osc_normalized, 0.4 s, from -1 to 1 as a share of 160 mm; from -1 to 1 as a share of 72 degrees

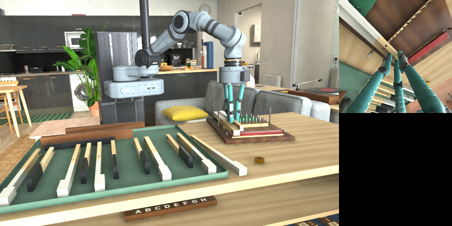R 638 258 67, 4 -2 -100, 37 93 0, 20. Base. Camera 1402 -346 303, -89 40 -21, 41 91 -4

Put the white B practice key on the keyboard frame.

[0.006, 0.002, -0.014, 0.000, 0.000, 0.000, 0.83, 0.000, 0.000, 0.000]
